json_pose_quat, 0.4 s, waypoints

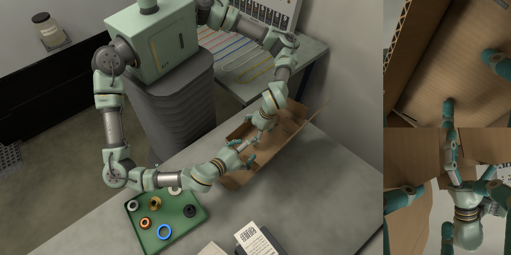R 483 -7 114, 6 96 -28, -73 23 64, 70, tips 0 -41 146, 39 22 147, -38 22 146. L 434 125 22, -17 -1 -99, 51 85 -9, 97, tips 0 56 147, 49 -28 146, -51 -27 146. Base. Camera 719 -405 869, -49 34 -80, 68 72 -12
{"right": {"position": [0.483, -0.007, 0.114], "rotation": [0.261, -0.304, 0.741, 0.539], "gripper": 0.070, "thumb": [0.000, -0.041, 0.146], "index": [0.039, 0.022, 0.147], "middle": [-0.038, 0.022, 0.146]}, "left": {"position": [0.434, 0.125, 0.022], "rotation": [0.081, -0.268, -0.960, 0.025], "gripper": 0.097, "thumb": [0.000, 0.056, 0.147], "index": [0.049, -0.028, 0.146], "middle": [-0.051, -0.027, 0.146]}, "base": [0.000, 0.000, 0.000]}

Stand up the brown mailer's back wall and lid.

{"right": {"position": [0.470, -0.007, 0.098], "rotation": [0.295, -0.363, 0.717, 0.517], "gripper": 0.080, "thumb": [0.000, -0.054, 0.147], "middle": [-0.038, 0.023, 0.146]}, "left": {"position": [0.435, 0.126, 0.016], "rotation": [0.080, -0.267, -0.960, 0.018], "gripper": 0.098, "index": [0.046, -0.026, 0.147], "middle": [-0.051, -0.028, 0.147]}}
